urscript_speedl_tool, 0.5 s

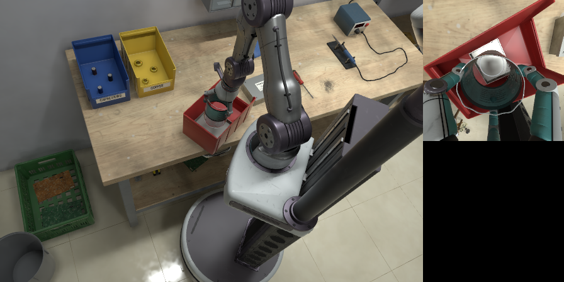R 149 903 683, -8 98 16, 99 9 -7, 79, tips 0 -51 123, 39 22 123, -38 22 123. Camera 1052, 11 86 50, 99 -13 0

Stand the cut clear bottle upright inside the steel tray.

speedl(in_tool([-0.015, 0.006, 0.059, 0.00, 0.00, 0.00]), a=5)
rq_move(116)
set_thumb([0.000, 0.000, 0.000])
set_index([0.000, 0.000, 0.000])
set_middle([0.000, 0.000, 0.000])
